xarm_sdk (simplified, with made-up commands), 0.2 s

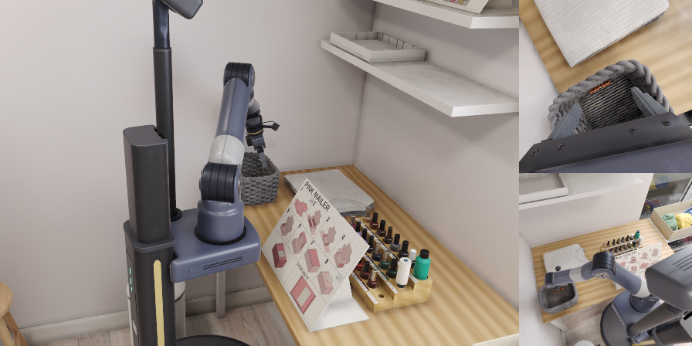R 429 437 161, 27 -5 -96, -33 -94 -4, 94. Base. Camera -482 -1271 1034, 42 80 -44, 89 -45 4
arm.set_servo_cartesian([428.9, 437.4, 160.6, -177.7, -15.7, -19.7])
arm.set_gripper_position(724)
base.move(0.0, 0.0, 0.0)

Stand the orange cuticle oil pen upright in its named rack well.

arm.set_servo_cartesian([421.7, 452.9, 151.2, -179.1, -15.4, -11.8])
base.move(0.1, 0.0, 0.0)
